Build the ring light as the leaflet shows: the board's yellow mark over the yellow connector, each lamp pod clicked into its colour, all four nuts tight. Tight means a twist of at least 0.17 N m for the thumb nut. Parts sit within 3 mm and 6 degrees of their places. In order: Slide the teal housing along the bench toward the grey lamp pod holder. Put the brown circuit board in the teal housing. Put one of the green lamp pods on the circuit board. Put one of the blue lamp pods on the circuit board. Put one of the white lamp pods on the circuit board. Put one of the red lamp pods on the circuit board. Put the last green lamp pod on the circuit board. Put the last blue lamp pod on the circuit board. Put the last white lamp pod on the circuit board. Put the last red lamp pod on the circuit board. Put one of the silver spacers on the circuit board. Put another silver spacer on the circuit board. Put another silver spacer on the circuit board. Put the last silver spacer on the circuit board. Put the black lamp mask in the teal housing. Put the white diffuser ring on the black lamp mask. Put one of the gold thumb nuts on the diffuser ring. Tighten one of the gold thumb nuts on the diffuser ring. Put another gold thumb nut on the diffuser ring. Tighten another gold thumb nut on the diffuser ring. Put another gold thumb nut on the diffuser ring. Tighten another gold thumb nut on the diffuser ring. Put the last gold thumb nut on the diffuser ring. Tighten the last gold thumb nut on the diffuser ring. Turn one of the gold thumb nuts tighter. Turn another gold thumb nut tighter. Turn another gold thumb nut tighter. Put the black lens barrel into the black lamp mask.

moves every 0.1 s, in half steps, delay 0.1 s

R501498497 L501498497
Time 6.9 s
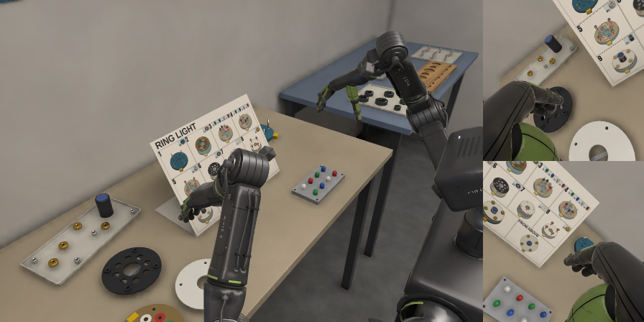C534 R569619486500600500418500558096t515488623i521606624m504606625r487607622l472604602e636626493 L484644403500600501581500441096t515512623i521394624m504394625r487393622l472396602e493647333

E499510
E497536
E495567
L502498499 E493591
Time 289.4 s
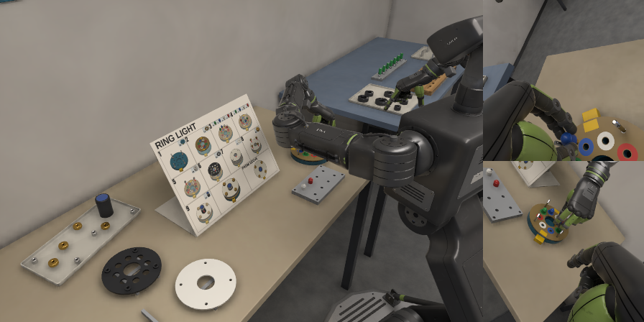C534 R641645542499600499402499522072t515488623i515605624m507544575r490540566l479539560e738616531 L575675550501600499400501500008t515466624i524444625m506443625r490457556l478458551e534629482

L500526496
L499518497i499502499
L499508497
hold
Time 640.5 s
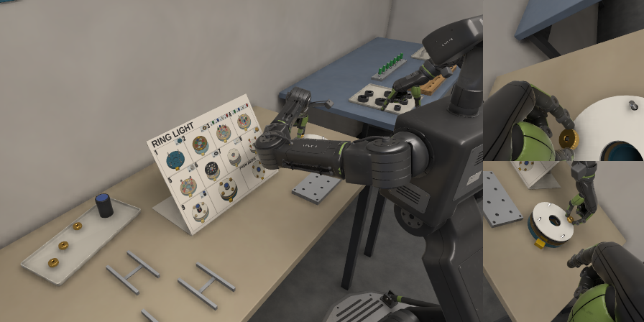C534 R637644541499600499402499522072t515488623i515605624m507544575r490540567l479539559e735616530 L557678562501600501484501401007t507469625i524439626m507456572r490459564l478460557e522638468

Lt497496500i503502500
Lt496499500i503499500
Lt495501500i504498500
Lt498503499i502496499
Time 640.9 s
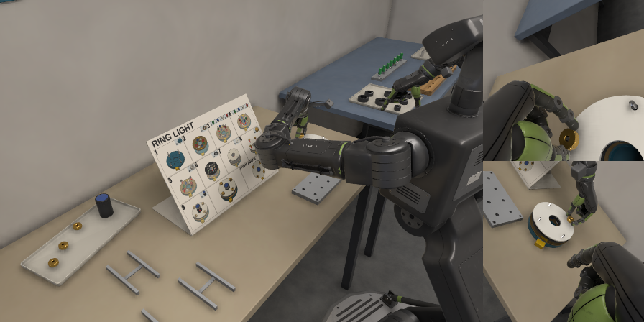C534 R637644541499600499402499522072t515488623i515605624m507544575r490540567l479539559e735616530 L557678562501600501484501401003t501466625i528441626m507456572r490459564l478460557e522638468

Lt504506500i497494500
Lt511508500i490492500
Lt514507500i486494500
L499498497t511503499i489498499
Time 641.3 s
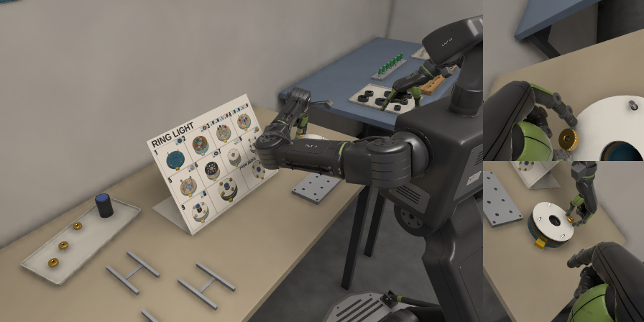C534 R637644541499600499402499522072t515488623i515605624m507544575r490540567l479539559e735616530 L557678562501600501484501401011t504471625i526434626m507456572r490459564l478460557e522638468

Lt507497499i495504499
Lt503491499i499509499
Lt502489499i501511499
Lt499491498i501510498
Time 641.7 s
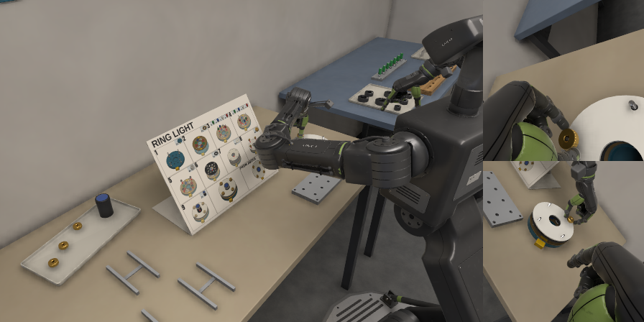C534 R637644541499600499402499522072t515488623i515605624m507544575r490540567l479539559e735616530 L557678562501600501484501401011t515471624i516435625m507456572r490459564l478460557e522638468

Lt498491498i502509498
Lt497491498i503509498
Lt496490498i504510498
Lt495489498i505510497
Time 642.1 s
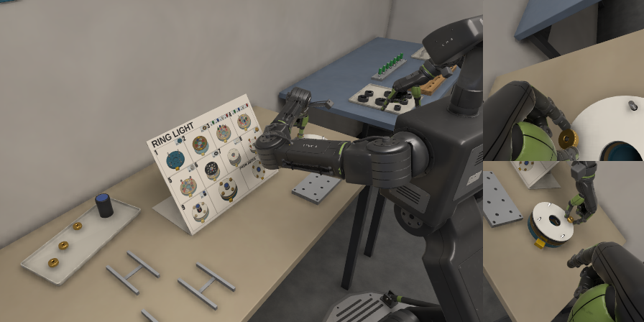C534 R637644541499600499402499522072t515488623i515605624m507544575r490540567l479539559e735616530 L557678562501600501484501401009t513470625i517436626m507456572r490459564l478460557e522638468

Lt495488498i504511497
Lt496487498i503511497
Lt498487498i502511497
Lt499487498
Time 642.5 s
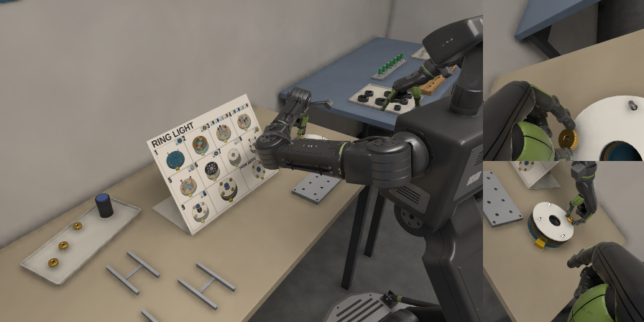C534 R637644541499600499402499522072t515488623i515605624m507544575r490540567l479539559e735616530 L557678562501600501484501401006t506468625i525439625m507456572r490459564l478460557e522638468

Lt495497499i503501500
Lt494500499i505498500
Lt495501499
Lt501505500i499495500
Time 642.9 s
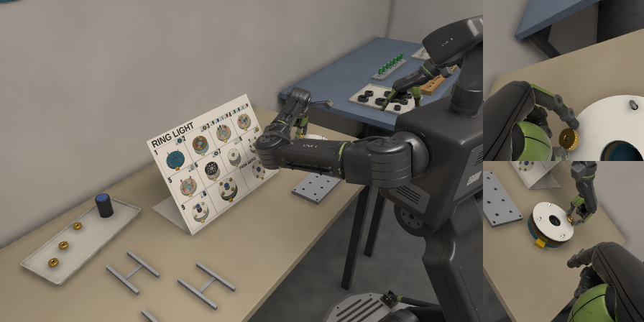C534 R637644541499600499402499522072t515488623i515605624m507544575r490540567l479539559e735616530 L557678562501600501484501401003t500466624i530440625m507456572r490459564l478460557e522638468

Lt508508500i492493500
Lt514508500i487493500
Lt513505500i487495500
Lt508499500i492501500
